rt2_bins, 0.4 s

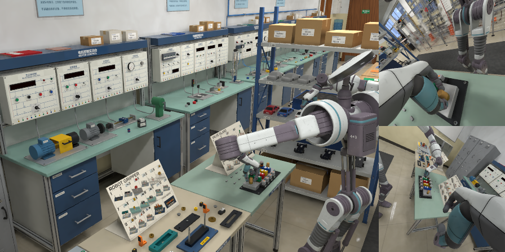R 597 -401 384, 0 0 -100, 17 99 0, 22, tips 24 29 133, 25 88 135, 9 54 92. L 445 252 68, -1 1 -100, 36 93 1, 13, tips 20 -33 153, 26 -78 155, 9 -56 87. Base. Camera -1105 1653 1169, 81 -49 -34, -52 -86 0

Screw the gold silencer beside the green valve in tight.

0 128 128 128 128 128 128 208 128 128 128 128 128 128 128 128 128 128 128 127 128 128 128 255 127 115 126 130 141 125 128 128 128 128 128 128
